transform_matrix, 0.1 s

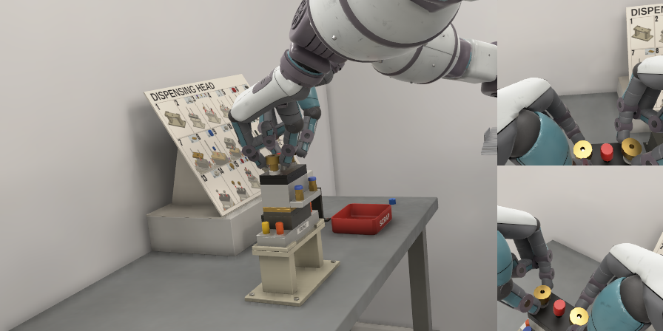R 799 247 231, -17 35 -92, 90 44 -1, 8, tips 22 37 153, 24 77 154, 9 55 80. L 782 321 231, 18 -38 -91, -90 -44 0, 8, tips 21 -39 152, 23 -79 155, 9 -55 80. Camera 200 1113 404, 61 -77 -18, -79 -60 -11
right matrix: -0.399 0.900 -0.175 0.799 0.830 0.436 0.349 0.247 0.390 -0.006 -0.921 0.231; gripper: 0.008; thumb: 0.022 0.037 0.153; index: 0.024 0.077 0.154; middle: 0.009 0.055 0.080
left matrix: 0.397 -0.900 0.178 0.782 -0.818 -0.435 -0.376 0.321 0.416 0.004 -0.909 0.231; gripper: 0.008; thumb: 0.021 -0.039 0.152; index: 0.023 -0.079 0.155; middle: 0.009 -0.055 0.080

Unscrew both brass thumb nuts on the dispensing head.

right matrix: -0.636 0.717 -0.286 0.801 0.659 0.697 0.284 0.247 0.403 -0.008 -0.915 0.231; gripper: 0.000; thumb: 0.021 0.046 0.151; index: 0.024 0.069 0.152; middle: 0.009 0.056 0.078
left matrix: 0.630 -0.721 0.289 0.782 -0.657 -0.693 -0.296 0.320 0.413 -0.003 -0.911 0.231; gripper: 0.000; thumb: 0.022 -0.047 0.151; index: 0.024 -0.070 0.152; middle: 0.009 -0.055 0.079
